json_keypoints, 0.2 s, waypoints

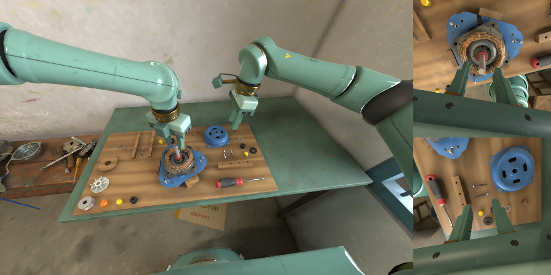R 512 -142 191, -2 15 -99, 100 3 -1, 32. L 454 63 171, 0 1 -100, -50 -87 -1, 38. Base. Camera 162 -9 525, 65 -7 -75, -11 -99 0
{"right": {"points": [513.8, -160.1, 310.1, 485.5, -143.1, 191.9, 537.6, -141.7, 191.1]}, "left": {"points": [453.6, 61.9, 290.8, 439.7, 37.8, 170.5, 468.5, 87.7, 171.0]}, "base": [0.0, 0.0, 0.000]}

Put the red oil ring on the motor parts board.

{"right": {"points": [514.0, -160.1, 310.0, 485.6, -143.0, 191.8, 537.8, -141.7, 191.0]}, "left": {"points": [454.1, 62.0, 253.2, 440.3, 37.8, 133.0, 469.1, 87.7, 133.5]}, "base": [-0.1, 0.0, 0.000]}
